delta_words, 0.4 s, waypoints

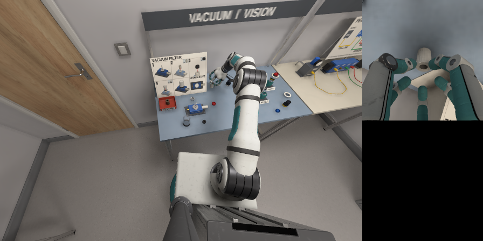R 274 716 794, -28 93 24, -96 -26 -9, 44, tips 0 -30 147, 28 -9 147, 18 24 147, -17 24 146, -28 -9 147. Camera 785, 0 87 50, 100 0 0

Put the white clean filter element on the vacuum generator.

R down 35 near 1 tipaway 0t500501499i500500499m500500499r500500500l500501499
